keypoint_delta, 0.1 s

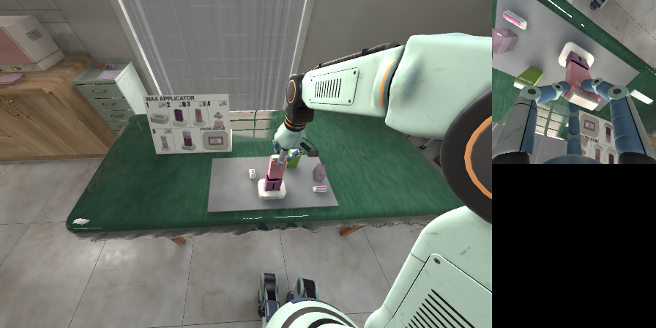R 132 451 370, -3 100 1, -100 -3 -5, 24, tips 0 -17 145, 19 11 146, -18 10 146. Base. Camera 1464, 0 79 61, 100 0 0

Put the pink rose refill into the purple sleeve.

R502501500483500499513500501t500512494i478491488m521492489 B500500500
